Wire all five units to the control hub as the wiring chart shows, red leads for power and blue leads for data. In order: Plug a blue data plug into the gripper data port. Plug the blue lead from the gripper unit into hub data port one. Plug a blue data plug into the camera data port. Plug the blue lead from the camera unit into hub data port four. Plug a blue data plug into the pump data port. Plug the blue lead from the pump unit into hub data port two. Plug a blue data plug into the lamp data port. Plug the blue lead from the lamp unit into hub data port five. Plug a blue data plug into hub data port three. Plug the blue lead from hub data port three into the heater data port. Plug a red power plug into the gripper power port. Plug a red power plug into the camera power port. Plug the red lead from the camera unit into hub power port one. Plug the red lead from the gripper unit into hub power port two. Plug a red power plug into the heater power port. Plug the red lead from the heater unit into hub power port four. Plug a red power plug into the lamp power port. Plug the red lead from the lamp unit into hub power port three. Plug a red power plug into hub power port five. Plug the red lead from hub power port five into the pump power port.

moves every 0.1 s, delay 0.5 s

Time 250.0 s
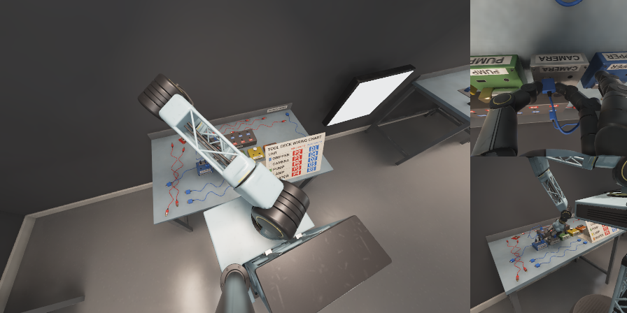C558 R483743396479586546404490474019t500478676i530594676m500520677r470598675e443581357

hold
R500505500
R500506500
R499506500
R499507500
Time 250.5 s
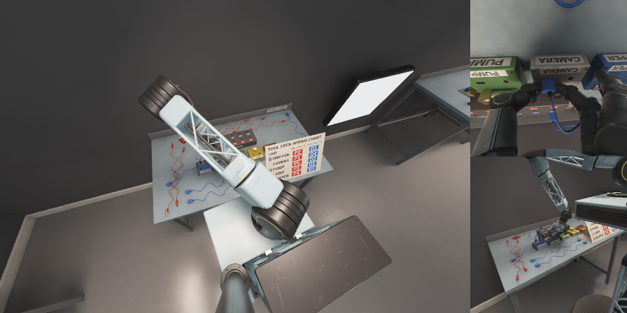C558 R483744396479586546404490474019t500478675i530594676m500520677r470595676e443582358

hold
R499508500
R499509500
R500500500500500500500
R499500500
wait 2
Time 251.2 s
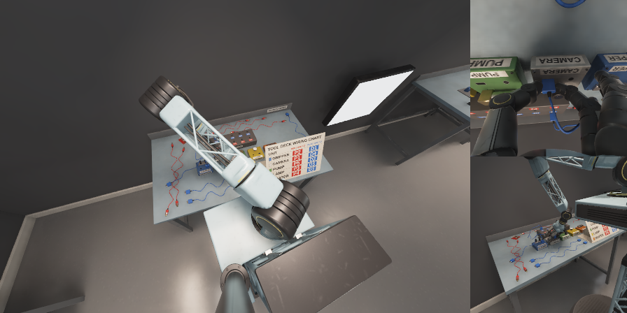C558 R483744396479586546404490474019t500478675i530594676m500520677r470595676e443583358

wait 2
R499501500499499500500m500464483
R500500500t500518492i500507497m500472488r500506497
Rt500505497i500515492m500491496r500517491
R499499500t500494500i500522487m500505500r500527482
R501495498t500493500m500508501
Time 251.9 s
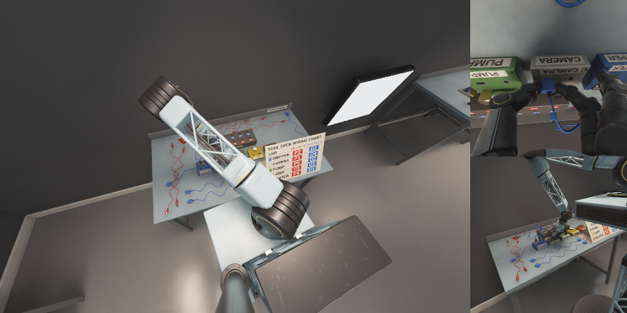C558 R483744396479586546404490474019t500478676i530594676m500520677r470595676e443582357

R503491495t500493500i500513491m500509501r500515488
R504486491i500509493m500506501r500507494
R506484487t500498500i500507495m500502500
R508484483i500505496
R509485480t500501500
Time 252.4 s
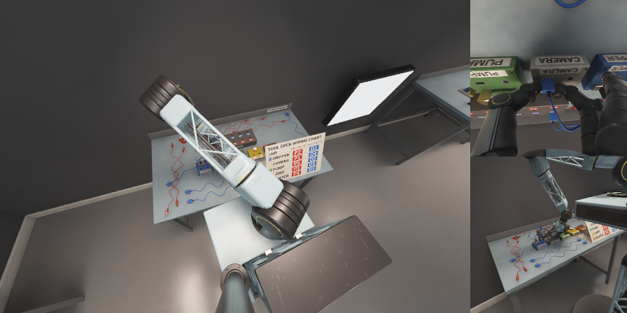C558 R483744396478586545404490473022t500475675i530607669m500521677r470610669e444582358

R510486478i500501499
R510488479
R507493487
hold
hold
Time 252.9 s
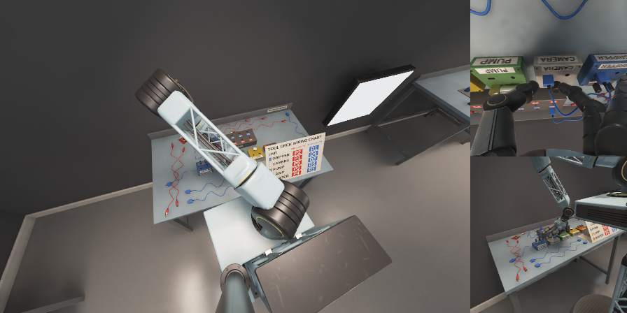C558 R485737390478586545404490473036t500469676i530624658m500529678r470625657e445575355

hold
hold
R494498497497502500500
R487495495495504501500
R480491491492507502500
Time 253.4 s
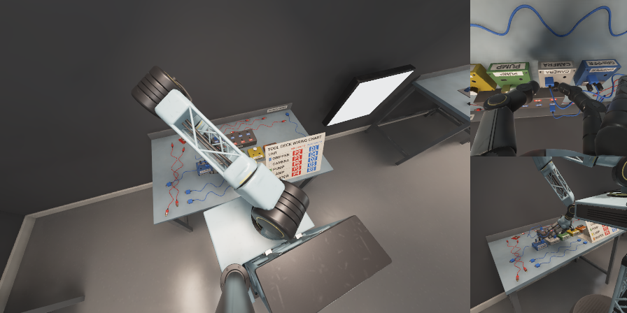C558 R489732382478586545404490473036t500470676i530625657m500528678r470625657e444573353

R476489488490508503500
R472487487488509504500
R470487486487510504500
R468487486487510504500
R467488486486510504500
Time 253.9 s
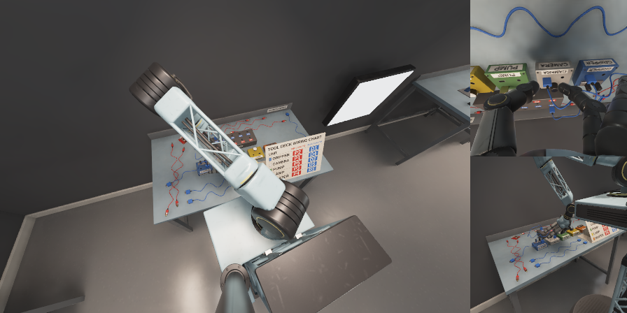C558 R486731381479588543404488476036t500470676i530625657m500528678r470625657e446569352

R467490488486510504500
R467492490486510504500
R465495491486510504500
R463498493486510504500
R463501494486510505500
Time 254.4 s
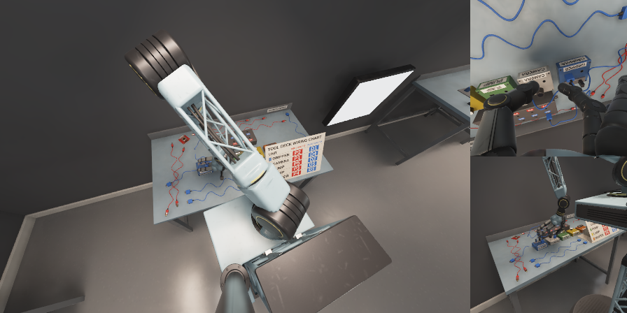C558 R473725374479593530402480495035t500470676i530625657m500528678r470625657e457548347

R463502495487510505500
R463502495487510505500
R462503495486510505500
R463503495486510505500
R464503495486511505500
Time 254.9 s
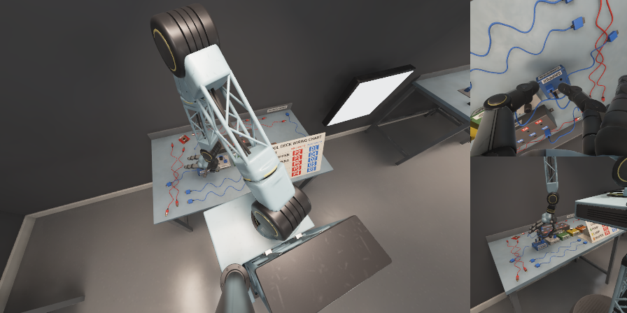C558 R455722368477597512405475519035t500470676i530625657m500528678r470625657e475539354

R463502494486511505500
R463503494487510506500
R463506496487510506500
R464510496487510505500
R464515496487510505500
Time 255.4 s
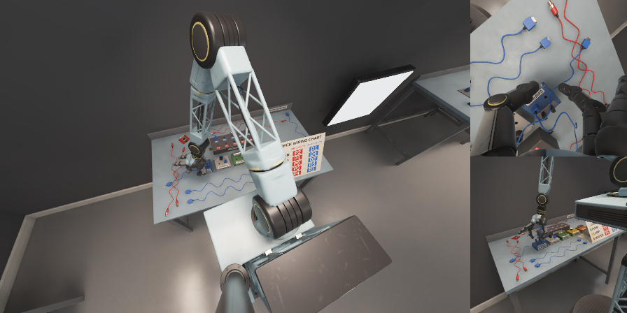C558 R433723364471595492413477544035t500470676i530625657m500528678r470625657e490547371

R463520496487510505500
R464525497488510505500
R465530497488510505500
R467531497489510504500
R470530498490509504500
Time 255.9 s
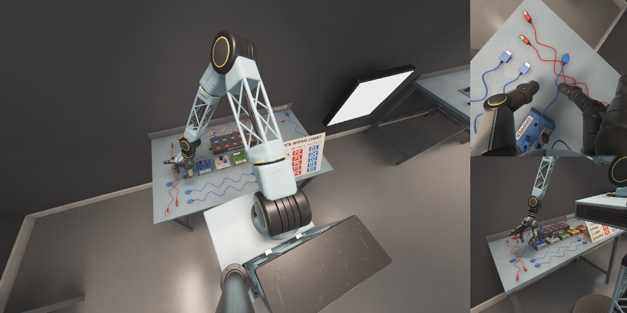C558 R413725361461589477425484564035t500470676i530625657m500528678r470625657e499564387

R476524499493507504500
R483519499495505503500
R491510500497503502500
hold
R500500500
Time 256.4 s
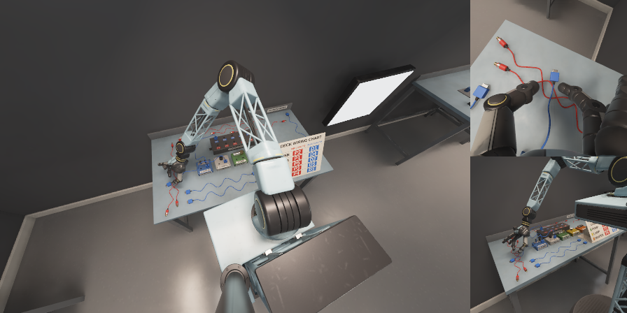C558 R396737359452581467437494577035t500470676i530625657m500528678r470625657e501593399

hold
hold
hold
R500502499500501500500
R500505499500502500500
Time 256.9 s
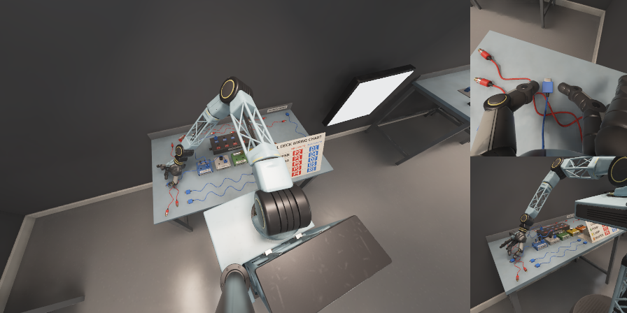C558 R387746359445575463444500583035t500470676i530625657m500528678r470625657e501609402

R499508499500503500500
R499509499500503500500
R500510499500503500500
R500510500501503500500
R500508500
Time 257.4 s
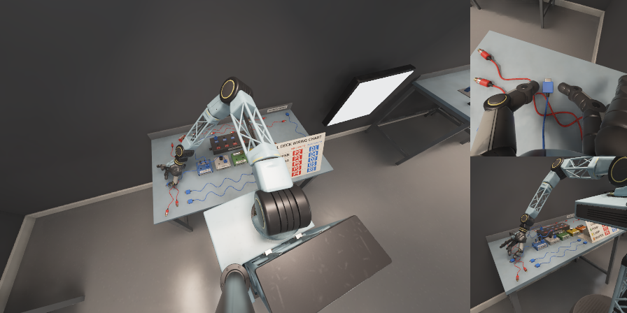C558 R386746359445575464445500584035t500470676i530625657m500528678r470625657e501609402

R499506499500502500500
hold
hold
hold
hold
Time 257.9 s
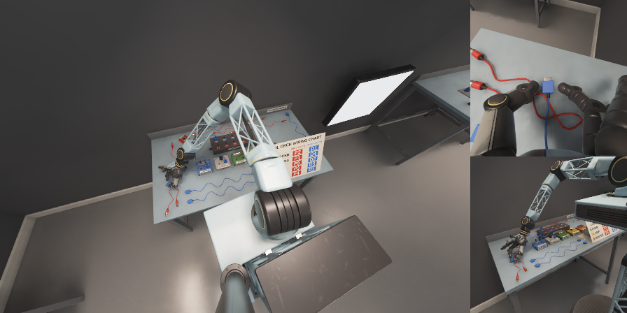C558 R386751358443575467449500586035t500470676i530625657m500528678r470625657e500613402

hold
R501501500
hold
R500502500
R500502500
R500502499
hold
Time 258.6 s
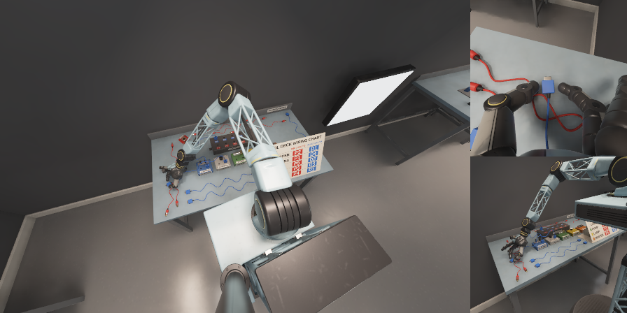C558 R386753358443575468451500587035t500470676i530625657m500528678r470625657e499614402

R500502500
R500502500
R500500500
hold
hold
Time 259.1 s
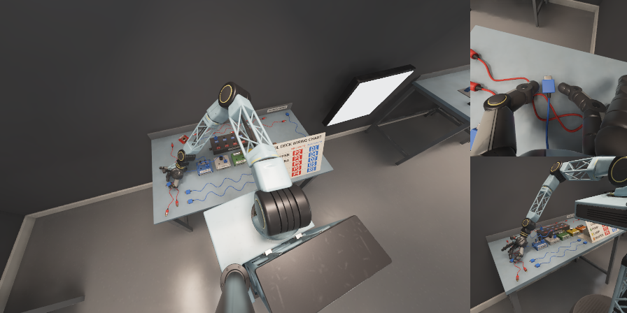C558 R386753358443575468451500587035t500470676i530625657m500528678r470625657e499615402

hold
Rt500500501
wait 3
R500500500t500499500
hold
hold
Rt500503500m500499500
Rt500505500m500496500
hold
Rt500506500m500496500
Rt500505500m500496500
Rt500505500m500496500
Rt500506500m500496500
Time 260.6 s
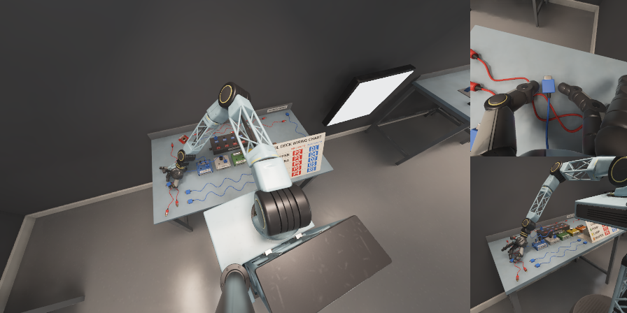C558 R386754358443575468451500587035t500470676i530625657m500528678r470625657e499615402

Rt500502499m500498499
Rt500504498i500496503m500494498r500496503
Rt500506497i500493506m500489496r500493506
Rt500504498i500493506m500493498r500493506
Ri500492506m500495499r500492506
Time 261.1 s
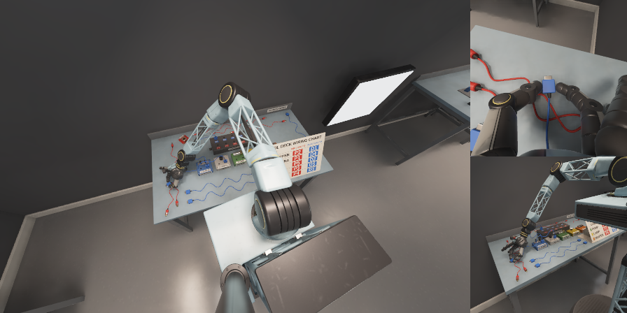C558 R386754358443575468451500587024t500476676i530625657m500523678r470625657e499615402

Ri500492506m500494498r500492506
Rt500505498i500492506m500492497r500492506
Rt500506498i500492505m500491497r500492506
Ri500492505m500490497
Ri500492505r500492506
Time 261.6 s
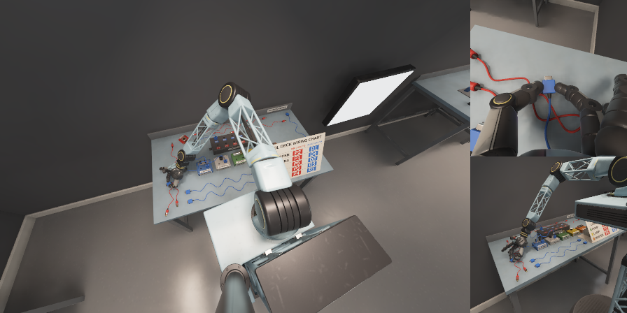C558 R386754358443575468451499587020t500478676i530619661m500521677r470621660e499615402

R501499499499500500500t500507498i500492505m500490497
R501491499i500492504r500492505
R502481500r500492505
R503470502t500506498m500492497r500492505
R505462503t500503499i500498501m500495499r500492505
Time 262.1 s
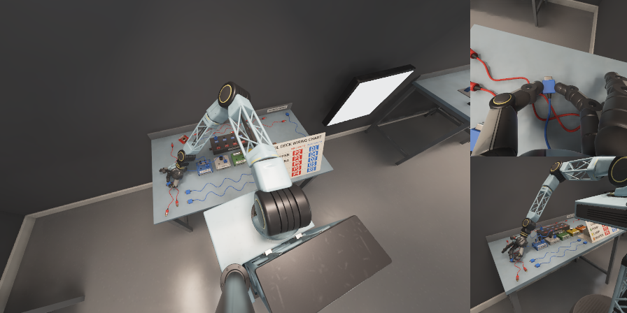C558 R386754358442576469451499587020t500478675i530607670m500521677r470617663e499614402

R508458506501499499500i500503498m500496499
R512458507503498499500i500505497m500495499r500497502
R517459511504497498500t500504499i500504498m500493498r500498501
R521460514506496498500t500505498i500500501m500492497r500497502
R523461516507495498500t500506498i500496502m500491497r500495502
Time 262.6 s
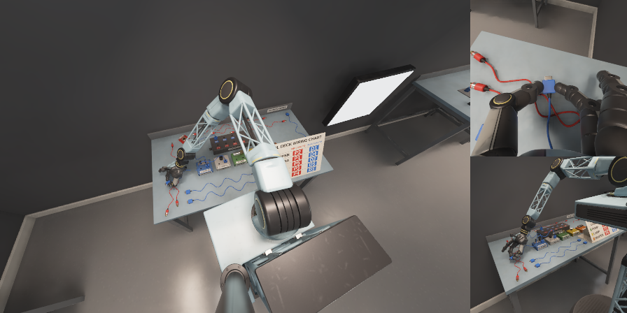C558 R387746358442575469451499587019t500479675i530597675m500521677r470608669e501608401

R524462515507494497500t500507498m500490497r500495502
R525462516507495497500m500489497r500496502
R525462517507495497500i500498501r500497501
R525462517507495497500t500507498i500498501m500489496
R525463516507495497500
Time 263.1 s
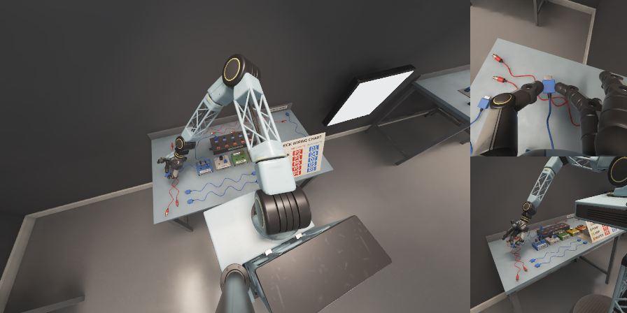C558 R394724363445579472448494585020t500478676i530601673m500522678r470601673e507582397

R524464516507495497500
R525466518508495497500
R527471521509494496500
R530477523509493496500
R532483526510493496500
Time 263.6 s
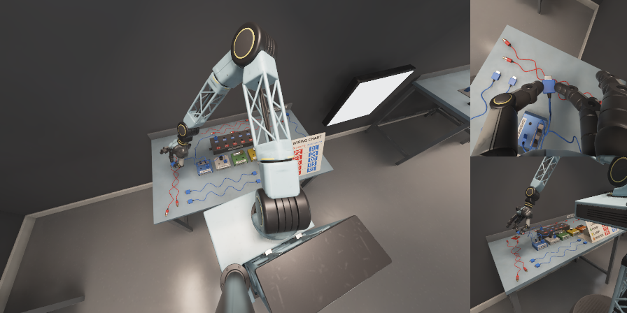C558 R408704372451584478440486579019t500479676i530596676m500521678r470595676e516557387

R535486529511493496500
R535487529512493495500t500507498m500492497
R535488529512493495500t500506498m500493498
R534489529512493495500m500491497e512484483
R535489529512493496500m500492497
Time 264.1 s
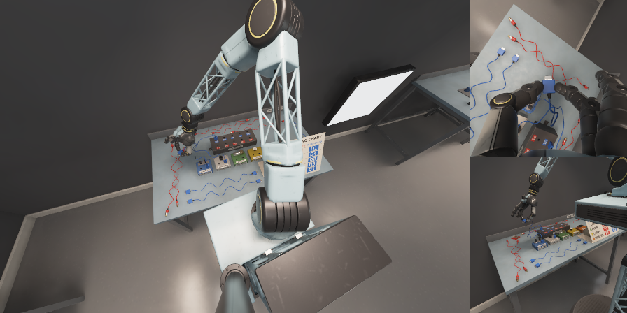C558 R422687382458590487432477569019t500478676i530595676m500521677r470594676e526538374

R535488529511493496500t500505499i500501499m500493498r500502500
R534488529511493495500t500505498m500492497
R534489530512493495500t500506498m500491497r500501500
R535491529512493496500t500507497i500500501m500490496r500499500
R535495528513493496500t500508497i500499501m500489496r500498500
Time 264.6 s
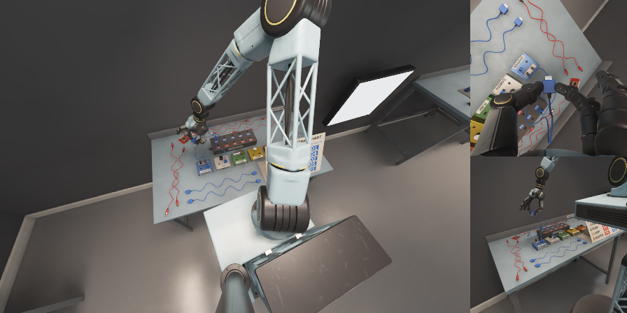C558 R441681398465594502421470554019t500479676i530595676m500521678r470594676e534528364

R533502527512494495500
R526508522511494496500
R522513518510495496500
R521515516509495497500
R517513515508495497500
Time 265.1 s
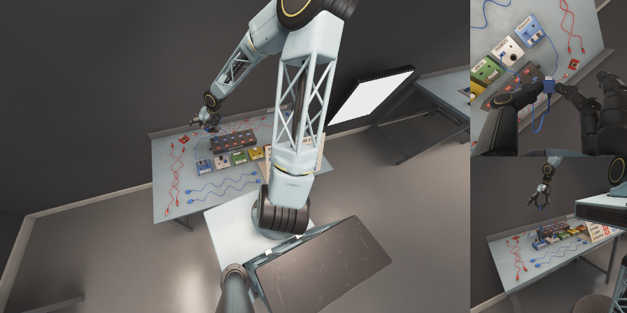C558 R460675414471594518413466536019t500479676i530596675m500521677r470596676e540522356

R516513513508496497500
R516512513508496497500
R517512514508496497500e461505500
R523517519510495496500e464512508
R530522524513493495500
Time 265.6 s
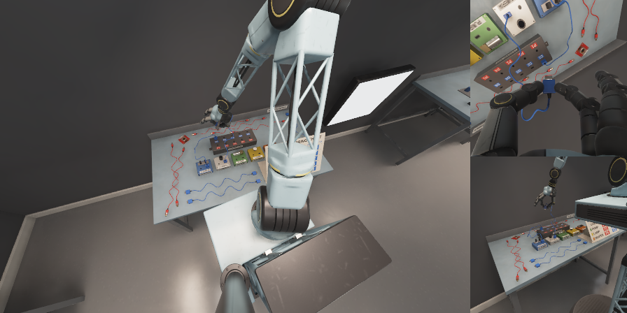C558 R473679425474591531408467520019t500479676i530595676m500521677r470594676e532520354

R532525526515492495500
R531525525515492495500
R532525525514493495500e476534528
R531526525514493495500
R527531522513493495500
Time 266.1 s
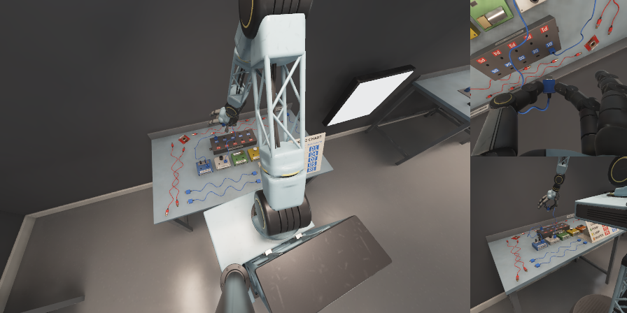C558 R484687434475587542405469506019t500479676i530595676m500521677r470595676e516523356

R521536517511494496500
R515541513509496497500
R512545509507497498500
R509545506506497498500
R507542504506498498500
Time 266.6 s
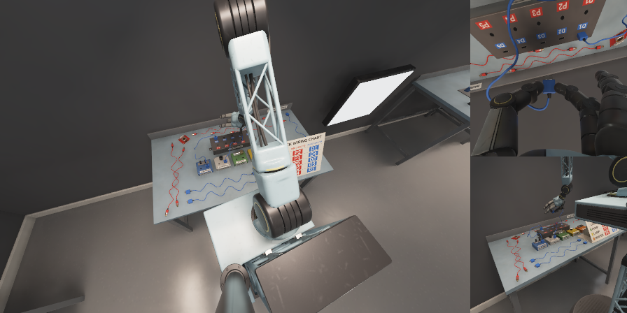C558 R500698447474578557403477487019t500479676i530595676m500521677r470595676e503538369

R505533504505498499500
R504524503
R503513501501500500500t500506498m500491497r500500501
Rt500504499i500502499m500495499r500502500
R499500499t500503499i500506497m500496499r500506498
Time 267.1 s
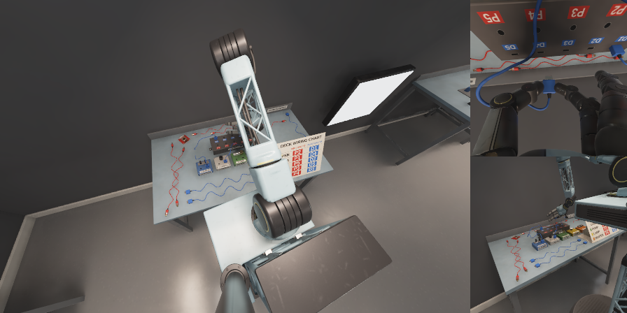C558 R509720455472569567404487474019t500479676i530595676m500521677r470595676e497564386

Ri500508496r500508496
Ri500508496r500508496
Ri500506497r500506496
hold
Ri500503498r500503498
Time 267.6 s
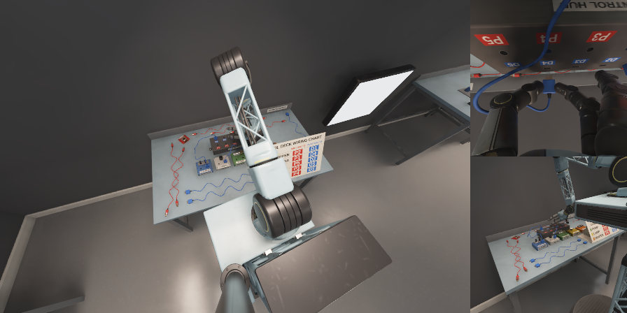C558 R511731456471566569405489471019t500479676i530595676m500521677r470596676e496576391

hold
R500502500500500499500
R500504501
R500505501500500498500
R501505501
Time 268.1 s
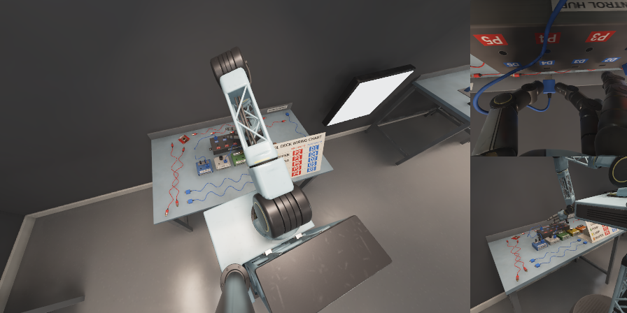C558 R511731456472566570405489471020t500479676i530605671m500522678r470605671e495576391

R501504501499500498500
R501504501
R500504500
R500504499
R500503500
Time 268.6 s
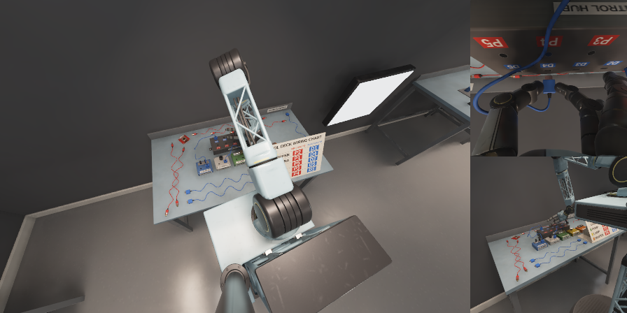C558 R511733456473567569405491471020t500479676i530606670m500522678r470607670e494578391

R500502500
hold
R500501500
hold
R501501500
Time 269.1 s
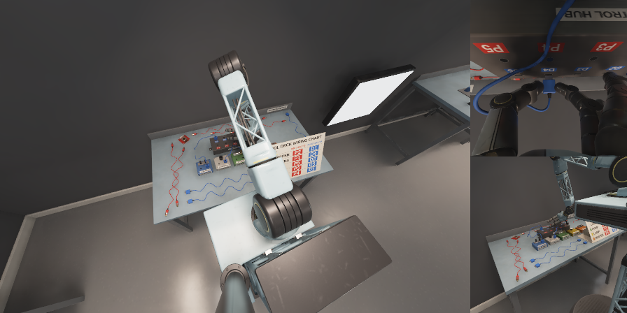C558 R511735457474568569404492471020t500479676i530607670m500522678r470607670e493579392

R501501500
R500501500
R500501499
R500502499
hold
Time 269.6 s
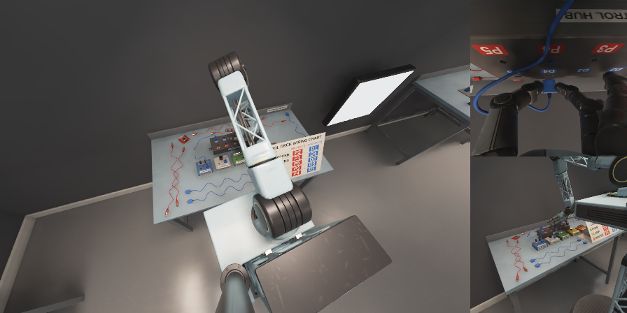C558 R511736457474568569404492472020t500479676i530607670m500522678r470607670e493580392

R500500500
hold
hold
hold
hold
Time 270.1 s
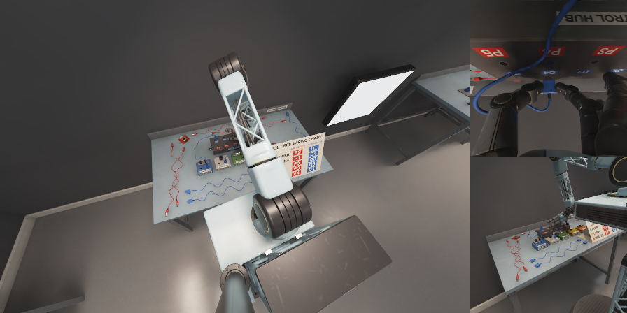C558 R511736457474568569404492472020t500479676i530607670m500522678r470607670e493581393

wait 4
R500501500
hold
Rt500504499i500501500
R500501501i500499501m500493498r500499501
R500502501m500495499r500498501
Ri500497501m500493498
R500500500t500505498i500496502m500492497r500496502
Rt500506498i500494503m500491497r500494503
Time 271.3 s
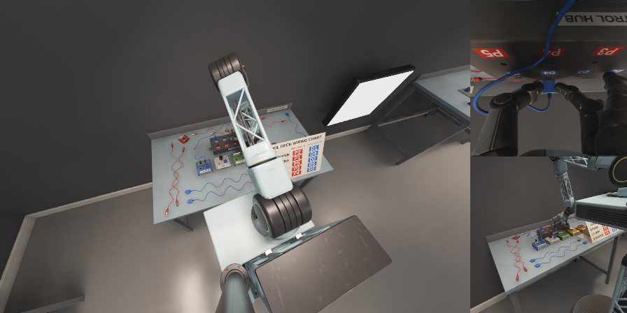C558 R511736457474568569404492472020t500479676i530607670m500522678r470607670e493581393

Ri500493504r500493504
Ri500493503r500493503
Ri500495502r500495502
hold
Rt500505498i500499501r500499501
Rt500507498m500489497
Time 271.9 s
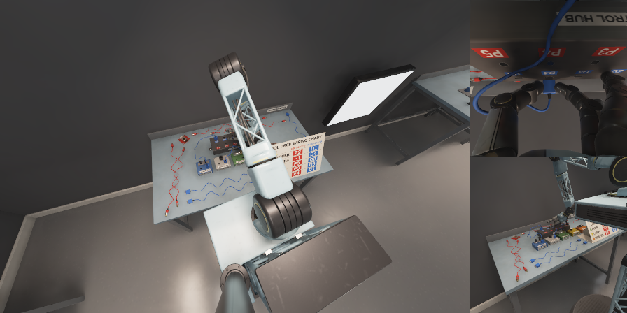C558 R511737457474568569404492472019t500479676i530603672m500521678r470603672e493581393

R500501500m500489496r500499501
hold
Rt500508497i500499500m500487496
R500502500t500510497m500485495
Rt500512496m500482494
R500503500t500513495m500480492
R500504500t500515494m500477491
R500504500t500516493m500475489
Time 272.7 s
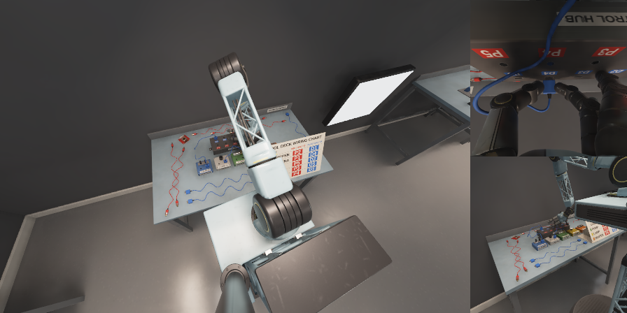C558 R511737457474568569404492472018t500479676i530596676m500521678r470595676e493581393

R500505500
R499506501
R499506500m500475490
R499506500
R499507500
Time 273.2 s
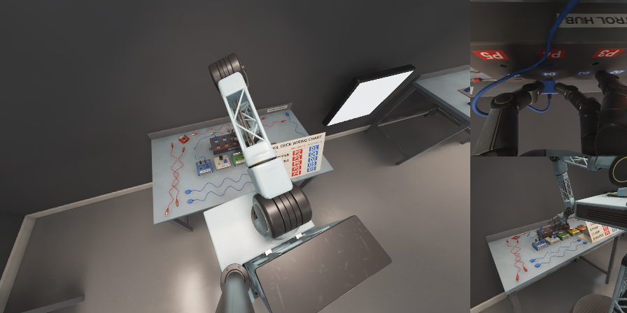C558 R511737457474567569404492472017t500480675i530595676m500521677r470595676e493582393

R500507501m500482492
R500508501
R500509501
R500510501t500509497
R500510501
